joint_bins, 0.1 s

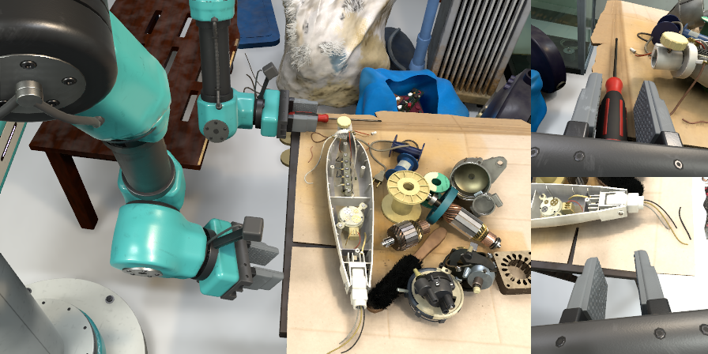R joints -12 57 127 17 -58 157, 589 -117 129, 81 12 -57, 14 -99 0, 30. L joints 17 74 106 -21 -86 160, 690 305 25, 100 -8 -5, -8 -100 0, 34. Camera 579 -505 807, 1 64 -77, 100 -2 0

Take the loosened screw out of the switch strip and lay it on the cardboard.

128 128 128 128 128 128 81 128 128 128 128 128 128 94
